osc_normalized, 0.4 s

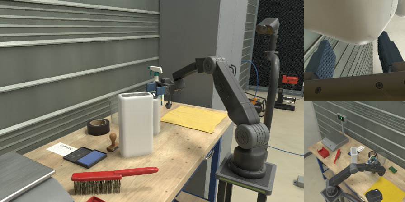R 488 -127 226, 34 94 3, -94 34 -4, 65. Camera -98 863 520, 49 -82 -29, -86 -52 1

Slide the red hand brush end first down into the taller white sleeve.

[-0.052, -0.138, 0.162, 0.000, 0.000, 0.000, -0.39]
